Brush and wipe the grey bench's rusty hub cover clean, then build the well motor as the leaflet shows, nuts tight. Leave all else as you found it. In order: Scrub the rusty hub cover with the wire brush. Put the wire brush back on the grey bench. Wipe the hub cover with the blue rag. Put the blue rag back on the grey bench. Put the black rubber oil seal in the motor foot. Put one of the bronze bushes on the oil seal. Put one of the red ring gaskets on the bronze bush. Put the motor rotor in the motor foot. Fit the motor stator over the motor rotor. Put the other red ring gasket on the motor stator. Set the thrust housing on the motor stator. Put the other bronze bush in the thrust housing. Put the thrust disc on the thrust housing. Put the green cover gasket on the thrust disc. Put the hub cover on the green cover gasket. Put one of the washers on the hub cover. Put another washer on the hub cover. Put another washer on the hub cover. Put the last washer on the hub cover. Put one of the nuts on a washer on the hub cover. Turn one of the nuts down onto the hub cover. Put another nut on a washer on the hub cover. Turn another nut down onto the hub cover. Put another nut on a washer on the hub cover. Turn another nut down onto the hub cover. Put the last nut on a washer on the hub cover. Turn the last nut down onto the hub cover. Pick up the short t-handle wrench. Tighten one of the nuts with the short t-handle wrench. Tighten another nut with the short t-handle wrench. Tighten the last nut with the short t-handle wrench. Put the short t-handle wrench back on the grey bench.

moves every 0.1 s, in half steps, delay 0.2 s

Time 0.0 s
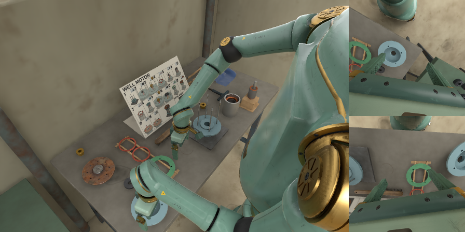C545 R512699403500600501461501408110e556602440 L486688330502600500460501408110e549642295

hold
R502486501
R505466504
R509440509
R511416513
R512402514
R515398513
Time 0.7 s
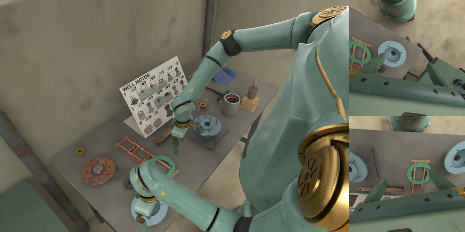C545 R513688405499600501462501408110e557595447 L486689330502600500460501408110e549642295

R524406522500504500500
R534418535502510501500
R548434550503518502500
R558446562504522505500
R564452569504524505500
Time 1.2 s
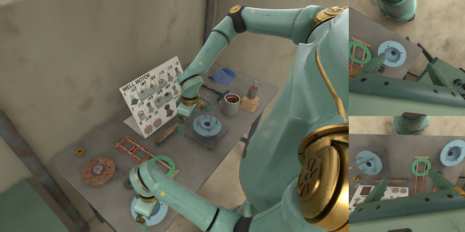C545 R521665412497600503455501411110e565579459 L486689330502600500460501408110e549642295

R565454570504524505500
R565462570504522505500
R566470573505520504500
R565482577505514504500
R566492580505510504500
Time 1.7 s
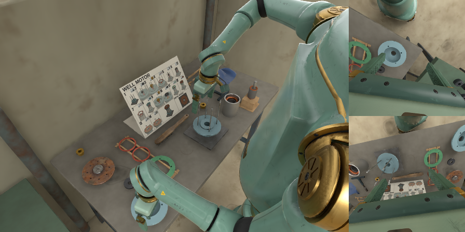C545 R537655430493600507439501421110e590571471 L486689330502600500460501408110e549642295

R566498583505508504500
R566500583505506504500
R566500583505506504500
R566500583505506504500
R564500582505506504500
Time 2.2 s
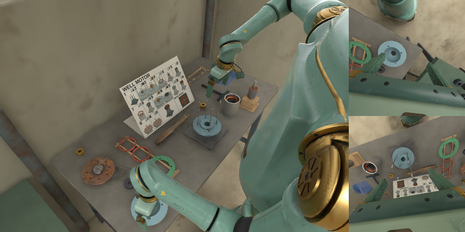C545 R554654451489599511433501426110e619569472 L486689330502600500460501408110e549642295

R564500582505506504500
R566498580505506504500
R566500583505506504500
R566500583505506504500
R566498583506508505500e556500467
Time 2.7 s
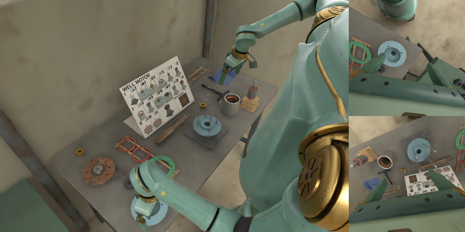C545 R571654472486598515429501429110e642568465 L486688330502600500460501408110e549642295

R564498582506508505500e552502469
R566498580505506504500e542502473
R558500570503504502500e531500478
R544500555503504502500
R525498533
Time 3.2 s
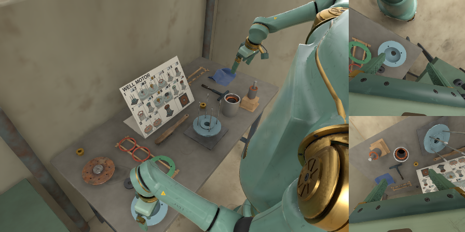C545 R588654493484597519426501433110e654568458 L486688330502600500460501408110e549643295

R512498514503502500500
hold
hold
R498500499
Le496498492
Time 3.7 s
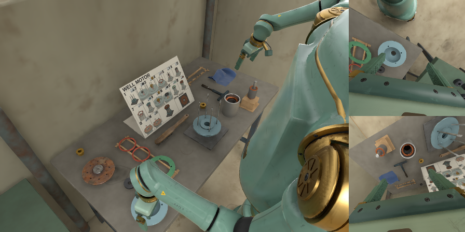C545 R591654497483596521425501434110e656568457 L486689330502600500460501408110e549642295

Le490498480
hold
hold
hold
hold
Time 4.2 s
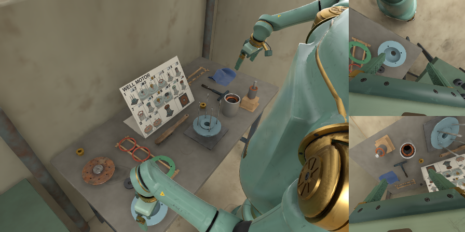C545 R591654497484596521425502434110e655568457 L486689330502600500460501408110e548642293

B501500496
B505499484
B510497468
B515495453
B518494442
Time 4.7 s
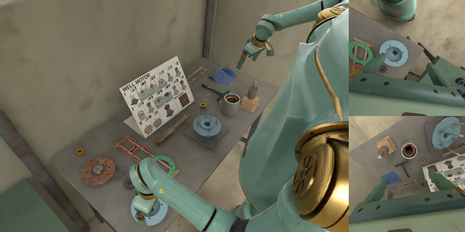C545 R597654498485596522422502438110e659568455 L485688335502600500456501410110e544642296

B521493433
B523492428
L501498498 B523492426
B522493429
B520494437
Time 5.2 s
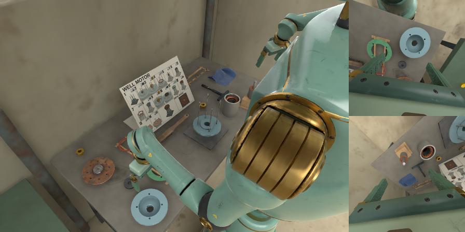C545 R627654500490596525409502458110e677568443 L479688369502600500436501423110e528642316

B516495448
B512496462
B507498477
hold
hold
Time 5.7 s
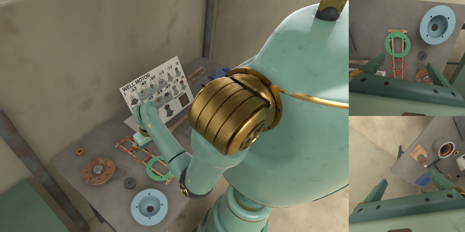C545 R648654497494596526404501474110e688568432 L480688392502600499424501435110e519642332

hold
hold
hold
hold
hold
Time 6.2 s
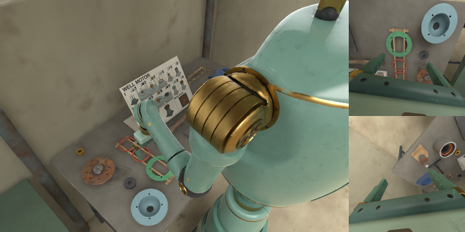C545 R648654497494596526403502474110e688568432 L480688392502600499424501435110e519642332

R496502505504500501500 L503488510500508500500
R492506514508500503500 L505474524500516500493
R487512525512500504500 L508456540500526500500
R484514533515500503500 L508446550500534500494
R481514533516500505500 L510442554500538500500e488484553
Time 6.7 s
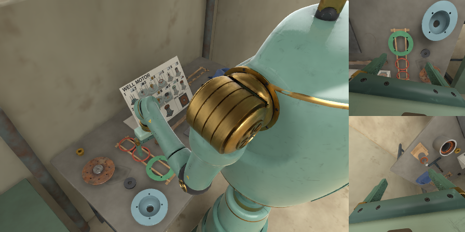C545 R646655499493595531403501474110e687568434 L481683396502600499417501444103e519641336

R480514530518500506500e487500521 L509440556500540500496e482482551
R482514529518500506500 L510440554500538500500e476480550
R483516530519500504500 L510440554500538500494e481476553
R481514533519500504500 L510442554500538500500e487472555
R482512531516500505500 L510446551500536500500e482472549
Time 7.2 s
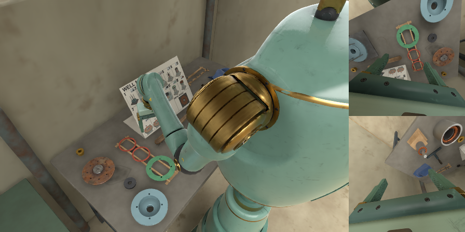C545 R642660508490589545403502474110e684569439 L484668411501600499403501476087e515636350

R489508519510500503500e487498518 L506464532500522500500e460482521
L502486511500508500500e437492488
Le420492471
R500496497 Le412482468
Le410474471
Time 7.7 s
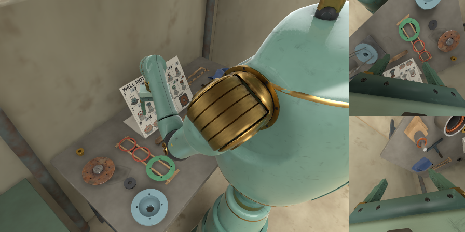C545 R639662512488585552403502474110e682569443 L485660418500600498400500493087e503632353

Le412466475
Le415460480
Le422452485
Le428446490
Le433442493
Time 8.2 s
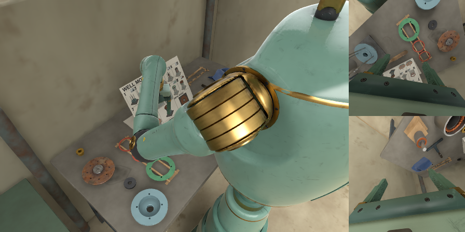C545 R639662512488585552403502474110e682569443 L485661418500600498400500493087e481623348

R498502506504500501500 L502490507500506497496e450446508
R491508519510500503500 L507466528500520497500e476454530
R484514528514500505500 L510448547501532498493
R484514528514500505500 L513444554501536498500
R490508517510500503500 L510452544500532500500
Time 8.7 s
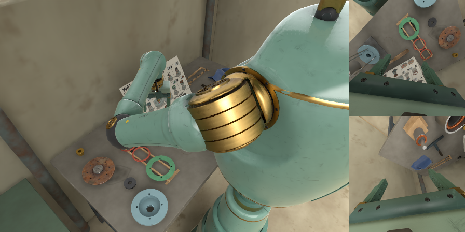C545 R637664515486581557403502474110e679570446 L486654423501600498400501506078e472610353

L505470524500518500500
L501490506
R500498497
hold
L500498503500502500503
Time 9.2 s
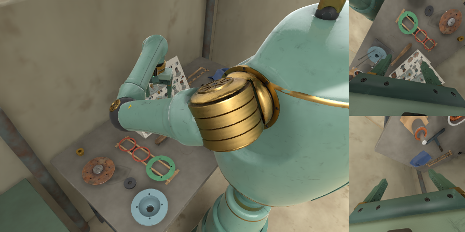C545 R636665517485578561403502475110e678570448 L487648429501600498402501520078e473606360

L502488511500508500500
L504474522500516500490
L507460535500524500500
L509450546502530501488
L511446550502534501500
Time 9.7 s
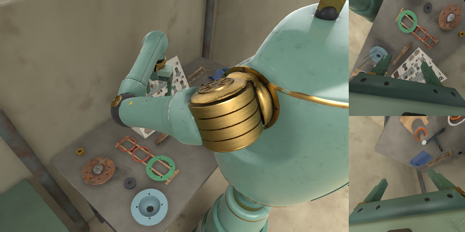C545 R636665518485578561403502475110e677570448 L488643434501600498405501531071e474602364

L511446550500534500495
L510446547500534500500
L508450543502530501500
L507460535502524501500
L505472524500518500500
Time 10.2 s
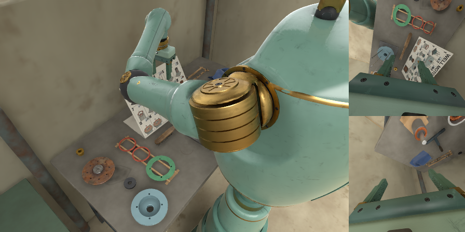C545 R636665518486578561403502475110e677570448 L491630447500600498418501557062e481592377

L502486511
L500494503502502501503
L498500499
L498500499500500500495
hold
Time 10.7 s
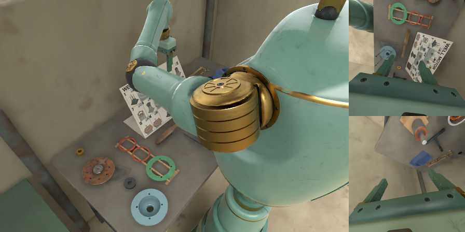C545 R636665518485578561403502475110e677570448 L491626450499600498423501564065e483589380

hold
hold
L501500498
Re506508492 L500504497
L500508497
Re508514489 L498512499e494510498
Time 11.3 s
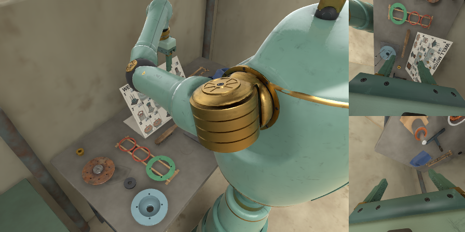C545 R636665518485578561403502475110e678571447 L491626450500600498423501564060e483589380

R500496500e509514487 L500512500
Re511518485 L500518500e494514498
Re511518485 L500518500e494514498
Re512524484 L500524497e492520497
Re512526484 L501524498e494522498
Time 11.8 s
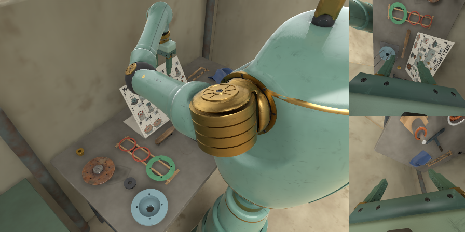C545 R636665518485578561403502474110e680575444 L491631450499600498423501564060e482592380

Re513528482 L500530500e494526498
Re513530482 L500532500e494528498
Re511532481 L498536499e494532498
Re511532481 L500536500e494534498
Re511534481 L500540500e493536500
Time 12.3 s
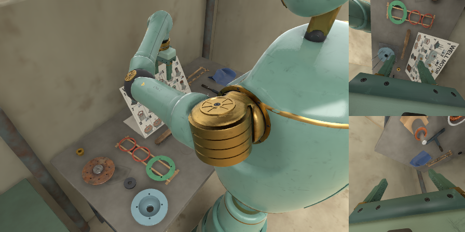C545 R636665518485578561403502474110e683582440 L491638450500600498423501564060e480599380

Re510536483 L500540500e491538499
R500498500e510538483 L498542499e491540499
Re509538481 L501544498e491542499
Re507540483 L501544498e491542499
Re506538485 L500546500e490542500
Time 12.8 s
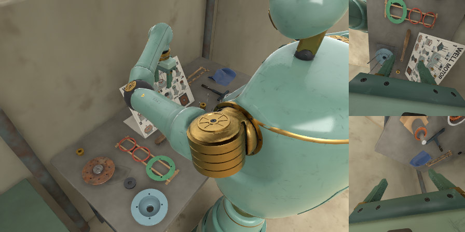C545 R636665518485578561403502475110e686592435 L491649450499600498423501564060e478609380

Re505538486 L500546500e490544500
Re505540486 L498548499e490546500
Re504540488 L498548499e490544500
Re503538490 L500548500e490542500
Re501538491 L501548498e489542502
